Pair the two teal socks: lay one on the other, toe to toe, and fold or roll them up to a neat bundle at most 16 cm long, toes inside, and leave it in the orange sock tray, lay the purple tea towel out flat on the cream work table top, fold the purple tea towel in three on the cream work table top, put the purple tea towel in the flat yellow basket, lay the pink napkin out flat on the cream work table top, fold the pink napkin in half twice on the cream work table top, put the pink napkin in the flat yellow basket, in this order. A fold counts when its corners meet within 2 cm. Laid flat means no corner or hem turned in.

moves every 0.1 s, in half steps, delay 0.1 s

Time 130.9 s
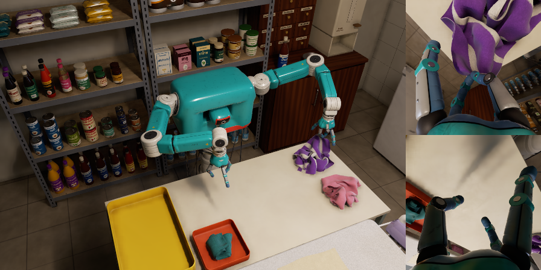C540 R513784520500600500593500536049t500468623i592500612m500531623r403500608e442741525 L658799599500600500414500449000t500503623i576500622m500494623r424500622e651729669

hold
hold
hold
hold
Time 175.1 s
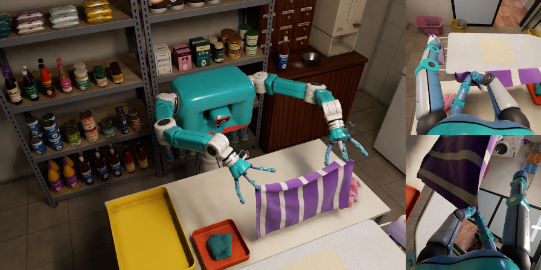C540 R546736457568557455504435424000t500497624i585500618m500505626r425500622e458727528 L638737492516557420448436444000t500502623i575500622m500493623r425500622e634731603

hold
hold
hold
hold
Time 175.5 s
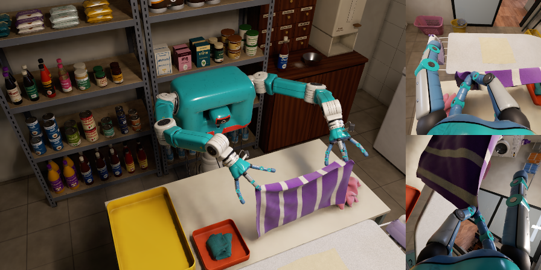C540 R546737457568557454504435424000t500497624i585500618m500505626r425500622e458727528 L638738492516557420448436444000t500502623i575500622m500493623r425500622e634731603

R495504513502498501500 L496500509
R488512525 L493504519504500501500
R482518540504498501500e452500496 L488508530506500500500
R479522552506496502500 L485512537506500500500
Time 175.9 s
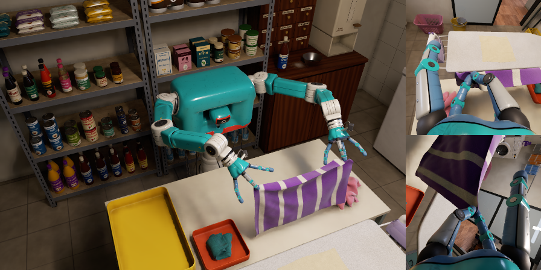C540 R544740461568558456506436423000t500497624i585500618m500505626r425500622e451727527 L636739495516559421448437442000t500502623i575500622m500493623r425500622e636732605

R481526555507494503500 L486518542508500501500
R481528553507494503500 L484518541507500503500
R480528550507496503500 L482520540508500501500
R478524549507496503500 L485518539508500501500
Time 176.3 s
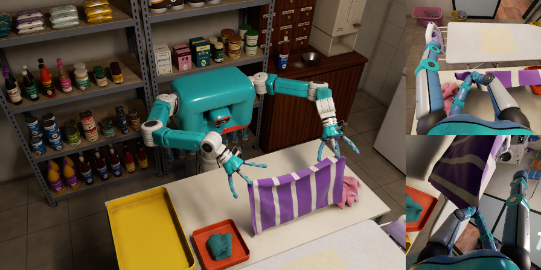C540 R540746473569562462510440420000t500498624i585500618m500505626r425500622e441728527 L633744504515564424449439439000t500502623i575500622m500493623r425500622e641733611

R481524548507496503500 L487518538510500502500
R482526545507496503500e468500505 L486518535510500502500
R484524541507494503500 L486520535508500501500
R485522539506494502500 L485520537507500503500
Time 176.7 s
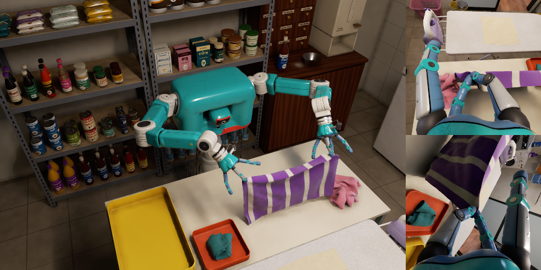C540 R536752481568565467513444418000t500498624i585500618m500505626r425500622e435729528 L631748510515568428450443435000t500502623i575500622m500493623r425500622e643734614

R485522537502492507500 L485520537507500503500
R486520535498488510500 L483520536508500501500
R487520533495486513500 L485522537510500502500
R488520532492486514500 L486522535510500502500
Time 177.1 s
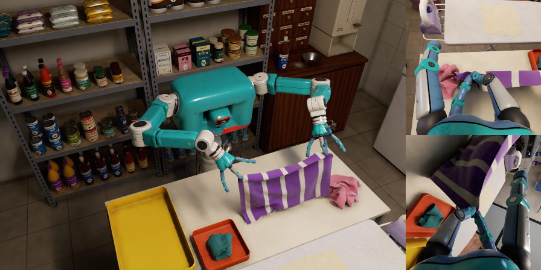C540 R533757489567569472522446419000t500498624i585500618m500505626r425500622e430730529 L628753518514572432451446432000t500502623i575500622m500493623r425500622e646734619

R488520530492486514500 L486522535510500502500
R486518529492484514500 L486522535510500502500
R488518530493484512500 L487522533509500504500
R491518529493486512500 L489522532509500504500
